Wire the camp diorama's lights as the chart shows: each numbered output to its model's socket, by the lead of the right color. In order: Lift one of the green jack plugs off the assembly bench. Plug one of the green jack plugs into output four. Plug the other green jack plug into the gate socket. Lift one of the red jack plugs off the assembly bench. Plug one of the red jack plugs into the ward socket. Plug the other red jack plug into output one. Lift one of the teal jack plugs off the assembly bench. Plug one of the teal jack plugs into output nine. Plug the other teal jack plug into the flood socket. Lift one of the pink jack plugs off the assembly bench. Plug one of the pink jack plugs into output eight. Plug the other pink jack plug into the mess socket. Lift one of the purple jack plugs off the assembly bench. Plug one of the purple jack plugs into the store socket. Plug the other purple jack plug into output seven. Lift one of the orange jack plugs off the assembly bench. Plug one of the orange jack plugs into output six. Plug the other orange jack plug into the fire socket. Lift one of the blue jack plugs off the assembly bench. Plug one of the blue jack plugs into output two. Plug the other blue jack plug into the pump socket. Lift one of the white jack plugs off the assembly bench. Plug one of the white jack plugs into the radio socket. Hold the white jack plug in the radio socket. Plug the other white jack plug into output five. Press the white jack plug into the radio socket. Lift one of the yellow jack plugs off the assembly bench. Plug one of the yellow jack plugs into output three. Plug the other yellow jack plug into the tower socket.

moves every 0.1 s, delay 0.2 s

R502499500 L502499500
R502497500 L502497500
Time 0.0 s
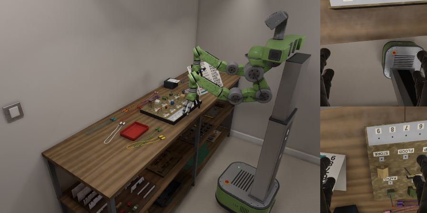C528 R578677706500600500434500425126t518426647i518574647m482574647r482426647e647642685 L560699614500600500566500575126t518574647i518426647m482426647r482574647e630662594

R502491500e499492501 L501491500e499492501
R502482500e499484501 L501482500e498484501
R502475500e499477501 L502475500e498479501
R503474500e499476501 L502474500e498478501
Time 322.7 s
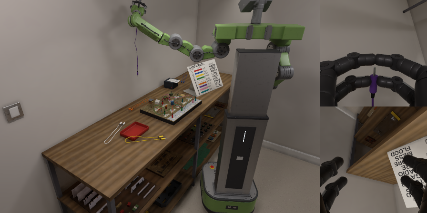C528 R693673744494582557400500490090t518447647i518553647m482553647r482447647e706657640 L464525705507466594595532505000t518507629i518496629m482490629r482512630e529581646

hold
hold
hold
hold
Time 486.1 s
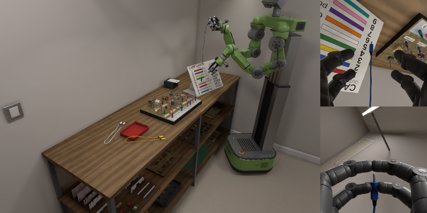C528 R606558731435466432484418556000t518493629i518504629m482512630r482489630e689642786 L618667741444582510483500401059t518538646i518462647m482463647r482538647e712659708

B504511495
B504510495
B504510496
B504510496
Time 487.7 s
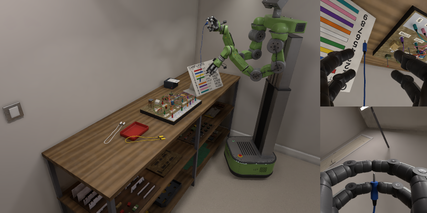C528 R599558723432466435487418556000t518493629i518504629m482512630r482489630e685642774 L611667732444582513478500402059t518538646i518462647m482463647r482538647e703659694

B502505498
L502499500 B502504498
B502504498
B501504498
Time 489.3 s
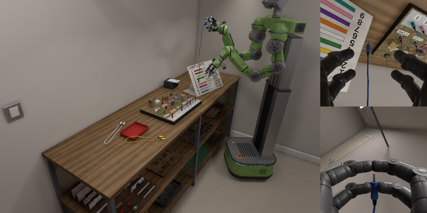C528 R596558720431466436488418557000t518493629i518504629m482512630r482489630e684642769 L609667729444582514476500403059t518538646i518462647m482463647r482538647e700659690

B503509496
B504509496
B504510495
B504510495
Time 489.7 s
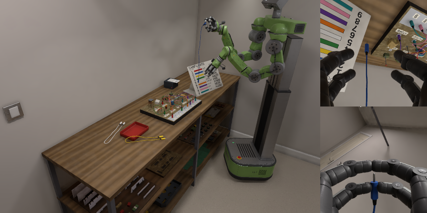C528 R594558719430466437489418557000t518493629i518504629m482512630r482489630e683642767 L607667727445582514475500403059t518538646i518462647m482463647r482538647e698659687

B504510495
B504509496
B503508496
B503507496
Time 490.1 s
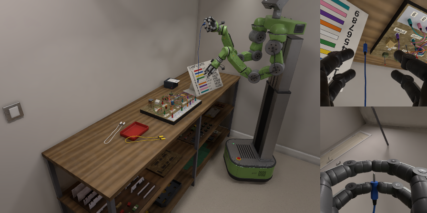C528 R592558716429466438490418557000t518493629i518504629m482512630r482489630e681642763 L605667725445582515474500404059t518538646i518462647m482463647r482538647e696659683

B503507497
B503506497
B502505498
B501503498
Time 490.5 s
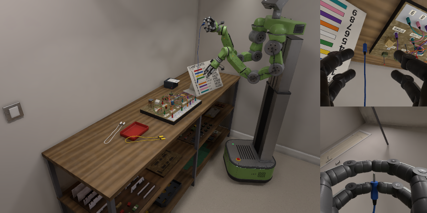C528 R591558715428466439490418557000t518493629i518504629m482512630r482489630e680642761 L604667723445582516473500404059t518538646i518462647m482463647r482538647e694659680

hold
B501501499
B501503499
B502505498
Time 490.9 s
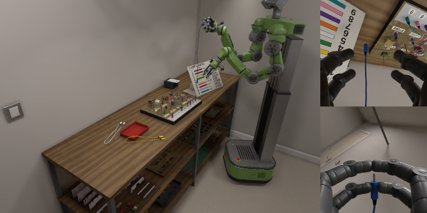C528 R590558714428466439491418557000t518493629i518504629m482512630r482489630e680642760 L603667722445582516472500404059t518538646i518462647m482463647r482538647e693659679

hold
hold
hold
R503499502 B500501499
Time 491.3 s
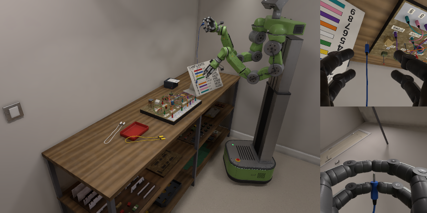C528 R589558713428466440491418557000t518493629i518504629m482512630r482489630e679642759 L603667722445582516472500404059t518538646i518462647m482463647r482538647e692659678

B501502499
B501503499
B501504498
B502504498
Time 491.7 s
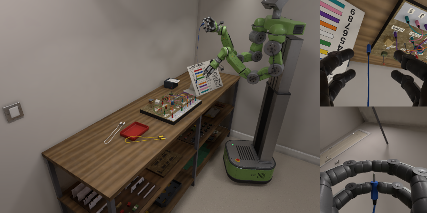C528 R590558714428466440491418557000t518493629i518504629m482512630r482489630e679642758 L603667722445582516472500404059t518538646i518462647m482463647r482538647e692659678

B502504498
B502505498
B502506497
B503506497
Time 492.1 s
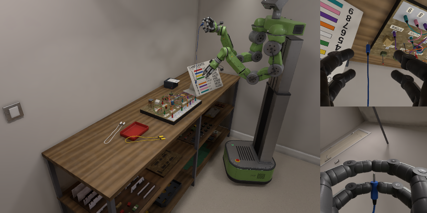C528 R588559712427466440491418557000t518493629i518504629m482512630r482489630e679642757 L602667721445582517471500404059t518538646i518462647m482463647r482538647e691659676

B503506497
B503507497
B503508496
B503508496
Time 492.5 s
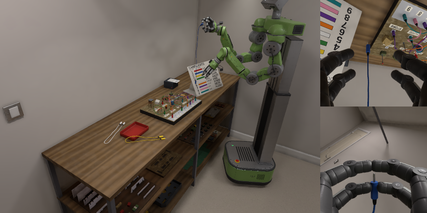C528 R587558711427466441492418557000t518493629i518504629m482512630r482489630e678642755 L600667719445582517470500405059t518538646i518462647m482463647r482538647e689659674

B503508496
B503508496
B503509496
B504509495
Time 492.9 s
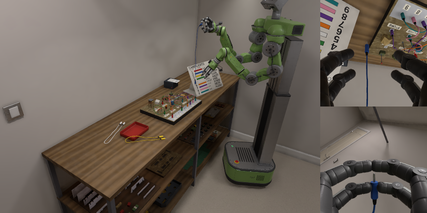C528 R585558710426466442492418557000t518493629i518504629m482512630r482489630e677642752 L599667718446582518469500405059t518538646i518462647m482463647r482538647e687659672

B504509495
B504509495
B504510496
B504510495
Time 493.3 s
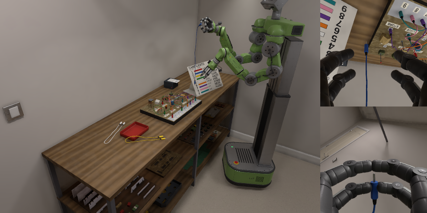C528 R583558708425466443493418557000t518493629i518504629m482512630r482489630e675642749 L597667716446582519468500405059t518538646i518462647m482463647r482538647e684659669

B504510495
B504510495
B504511495
B504511495
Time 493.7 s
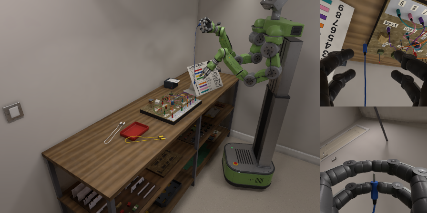C528 R581558706425466444494418557000t518493629i518504629m482512630r482489630e674642746 L595667714446582519466500406059t518538646i518462647m482463647r482538647e682659665

B504510495
B505510495
B505510495
B504510495
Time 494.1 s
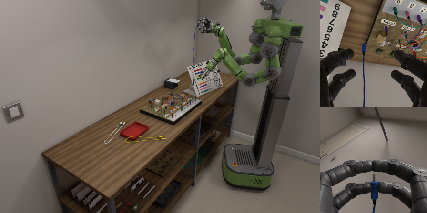C528 R579558704424466445495418558000t518493629i518504629m482512630r482489630e672642743 L593667711447582520465500406059t518538646i518462647m482463647r482538647e679659662

B504510495
B504510495
B504510495
B503509496
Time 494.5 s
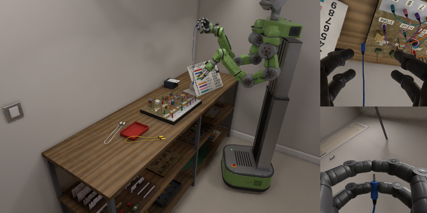C528 R576558702423466446496418558000t518493629i518504629m482512630r482489630e670642740 L590667710447582521463500407059t518538646i518462647m482463647r482538647e676659658

B503509496
B504509496
B504508496
B503508496
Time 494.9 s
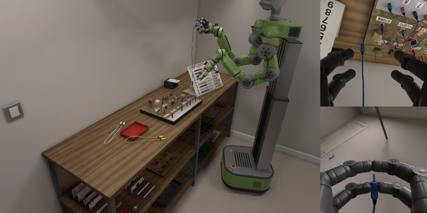C528 R575558700422466447497418558000t518493629i518504629m482512630r482489630e669642736 L589667707447582522462500407059t518538646i518462647m482463647r482538647e673659655

B503508496
B503507496
B503506497
B502506497
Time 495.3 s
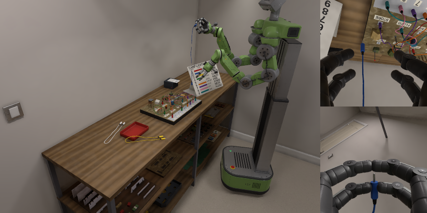C528 R573558699421466448497418558000t518493629i518504629m482512630r482489630e667642734 L587667706447582522461500408059t518538646i518462647m482463647r482538647e671659653

B502506497
B502506497
B502505498
B502504498
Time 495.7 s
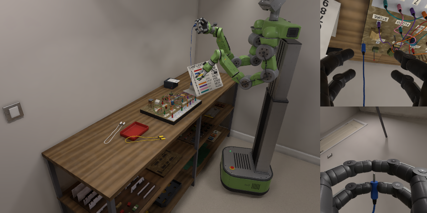C528 R571558698421466449498418558000t518493629i518504629m482512630r482489630e666642732 L585667705448582523460500408059t518538646i518462647m482463647r482538647e669659651

B502503498
B501503499
B501503499
hold
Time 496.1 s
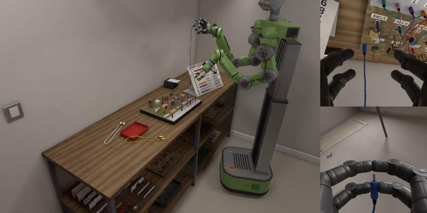C528 R570559697421466449498418558000t518493629i518504629m482512630r482489630e665642731 L584667704448582523460500408059t518538646i518462647m482463647r482538647e667659649

B501501499
hold
hold
B500501500
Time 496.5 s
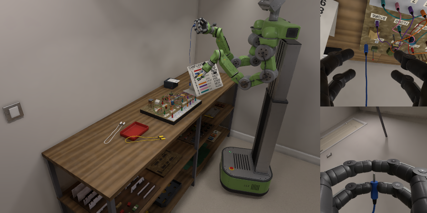C528 R570558697421466450498418558000t518493629i518504629m482512630r482489630e665642730 L584667704448582523460500409059t518538646i518462647m482463647r482538647e667659649

B501503499
B502505498
B502506497
B502506497
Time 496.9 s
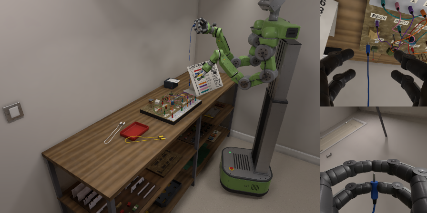C528 R570558697421466450499418558000t518493629i518504629m482512630r482489630e664642730 L584667704448582523459500409059t518538646i518462647m482463647r482538647e666659648

B503507496
B504509496
B504510495
B504509495
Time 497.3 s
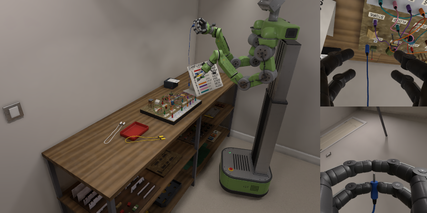C528 R568558696420466451499418558000t518493629i518504629m482512630r482489630e663642728 L582667702448582524458500409059t518538646i518462647m482463647r482538647e664659646

B504509495
B504509496
B504509496
B503509496
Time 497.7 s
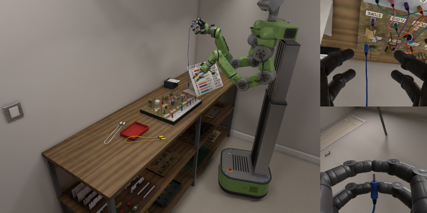C528 R566559694419466452500418558000t518493629i518504629m482512630r482489630e661642725 L580667700448582525457500410059t518538646i518462647m482463647r482538647e661659643

B503508496
B503507496
B502506497
B502505498
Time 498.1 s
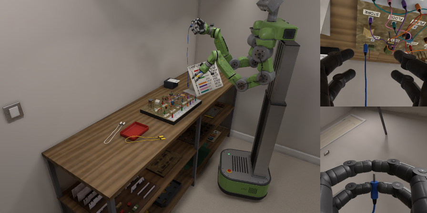C528 R564558692419466453501418558000t518493629i518504629m482512630r482489630e660642722 L578667699449582525456500410059t518538646i518462647m482463647r482538647e659659641

B501503499
hold
B501502499
B502504497
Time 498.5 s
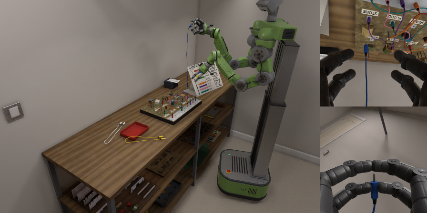C528 R562559692418466453501418558000t518493629i518504629m482512630r482489630e659642721 L577667698449582526456500410059t518538646i518462647m482463647r482538647e657659639

B502505497
hold
B501502500
hold
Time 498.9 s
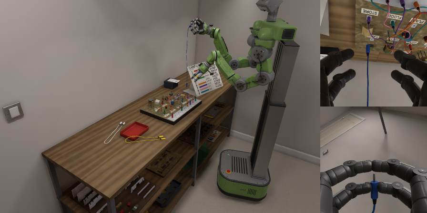C528 R562558692418466454501418558000t518493629i518504629m482512630r482489630e658642720 L576667698449582526455500411059t518538646i518462647m482463647r482538647e656659638

B501502499
hold
B501502498
B501503498
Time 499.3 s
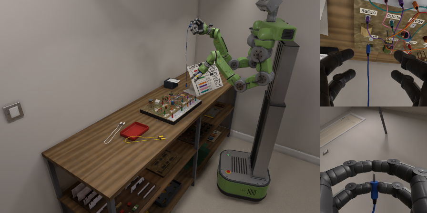C528 R561558691418466454501418558000t518493629i518504629m482512630r482489630e658642719 L576667697449582526455500411059t518538646i518462647m482463647r482538647e656659638

B502505498
B502505498
B502505498
B502505497
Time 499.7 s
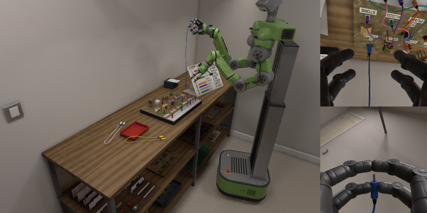C528 R561558691418466454502418558000t518493629i518504629m482512630r482489630e657642718 L575667697449582526454500411059t518538646i518462647m482463647r482538647e655659637

B502506497
B502507497
B503507497
B503507496
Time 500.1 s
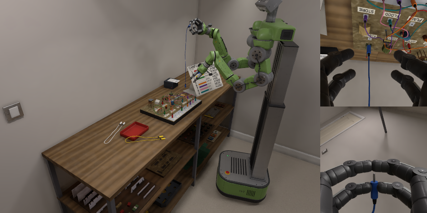C528 R559558690417466455502418558000t518493629i518504629m482512630r482489630e656642717 L574667695449582527454500411059t518538646i518462647m482463647r482538647e653659635

B503508496
B503508496
B504508496
B504509496
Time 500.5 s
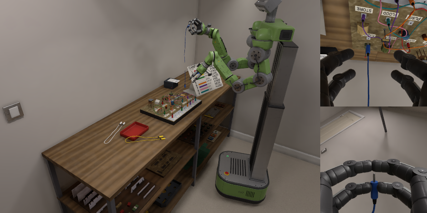C528 R557559689417466456503418558000t518493629i518504629m482512630r482489630e655642714 L572667694450582527453500412059t518538646i518462647m482463647r482538647e651659633

B504509496
B504509495
B504510495
B504510495
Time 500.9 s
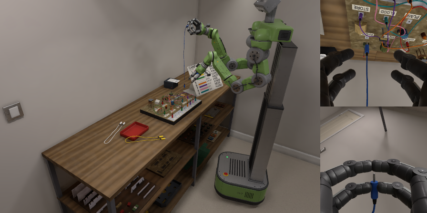C528 R555558687416466457503418558000t518493629i518504629m482512630r482489630e653642712 L570667693450582528452500413059t518538646i518462647m482463647r482538647e648659631

B504510495
B504510495
B504510495
B504510495
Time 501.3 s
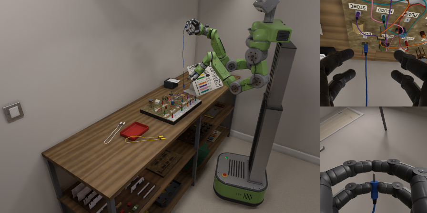C528 R553558686416466458504418558000t518493629i518504629m482512630r482489630e651642709 L567667691450582529450500413059t518538646i518462647m482463647r482538647e644659628

B504511495
B504511495
B504510495
B504510495
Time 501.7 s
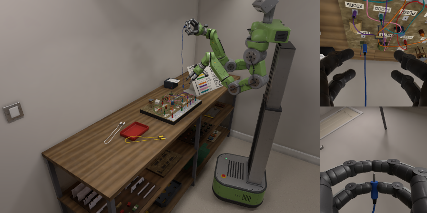C528 R550558685415466459505418558000t518493629i518504629m482512630r482489630e648642706 L565667689451582529449500414059t518538646i518462647m482463647r482538647e641659625

B504510495
B504510495
B504509495
B504509496
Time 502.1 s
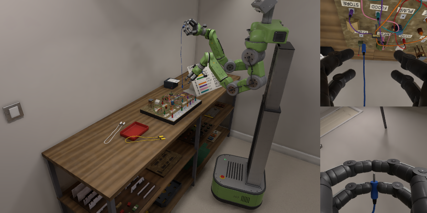C528 R547558683415466461506418557000t518493629i518504629m482512630r482489630e646642703 L562667687451582530448500415059t518538646i518462647m482463647r482538647e637659622

B504509496
B504510496
B504509495
B503508496
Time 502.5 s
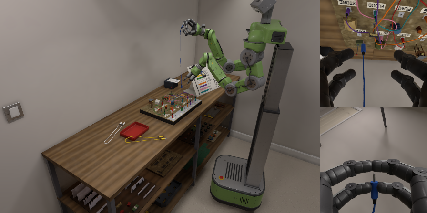C528 R545558682414466462507418557000t518493629i518504629m482512630r482489630e644642700 L560667686452582531446500416059t518538646i518462647m482463647r482538647e634659620

B503508496
B503508496
B503507496
B503507497
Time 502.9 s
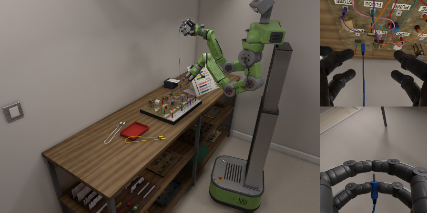C528 R543558680414466463508418557000t518493629i518504629m482512630r482489630e642642698 L558667685452582531445500416059t518538646i518462647m482463647r482538647e631659617

B503506497
B502506497
B502505498
B502505498
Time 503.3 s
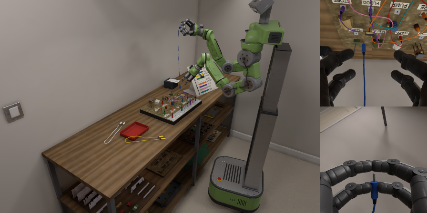C528 R541559680413466464508418557000t518493629i518504629m482512630r482489630e640642696 L556667684452582532445500417059t518538646i518462647m482463647r482538647e629659616

B502504498
B501504498
B501503498
B501502499
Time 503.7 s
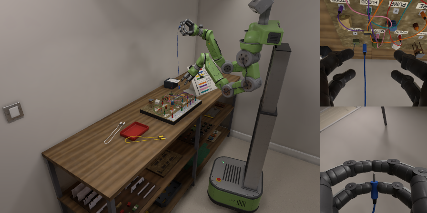C528 R540558679413466464509418557000t518493629i518504629m482512630r482489630e639642695 L555667683453582532444500417059t518538646i518462647m482463647r482538647e627659614

B501502499
hold
hold
hold
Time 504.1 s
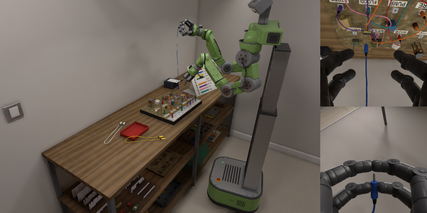C528 R539558679413466465509418557000t518493629i518504629m482512630r482489630e639642694 L554667683453582532444500417059t518538646i518462647m482463647r482538647e626659614

B501501500
hold
hold
hold
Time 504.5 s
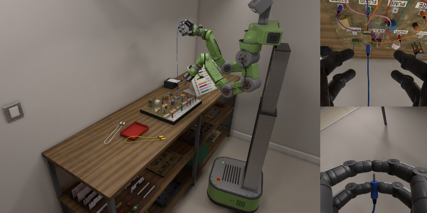C528 R539558679413466465509418557000t518493629i518504629m482512630r482489630e638642694 L554667682453582532444500417059t518538646i518462647m482463647r482538647e626659613

hold
hold
hold
hold
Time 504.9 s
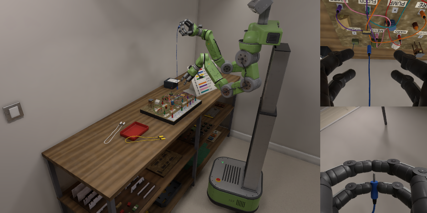C528 R539559678413466465509418557000t518493629i518504629m482512630r482489630e638642694 L554667682453582532444500417059t518538646i518462647m482463647r482538647e626659613

hold
hold
hold
hold
